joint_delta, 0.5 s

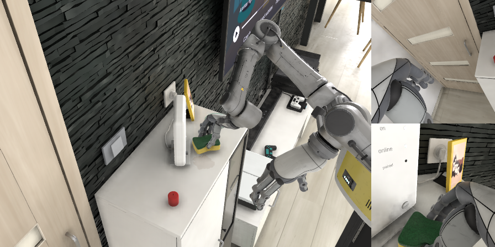R joints 115 84 -110 125 -110 91 -25, 529 -379 40, 42 3 -90, 6 -100 -1, 42, tips 13 19 135, 25 77 136, 7 78 136, -12 76 132. L joints 124 63 -73 97 -83 94 -117, 518 95 310, 0 0 -100, -100 0 0, 104, tips 9 10 133, 25 -112 135, 6 -113 135, -11 -113 131. Torso joints 805. Camera 878 534 987, -21 -72 -66, -96 29 0

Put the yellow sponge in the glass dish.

R510511494502501502490485t501507499i500498500m500498499r500498500 L500500500501500500501500
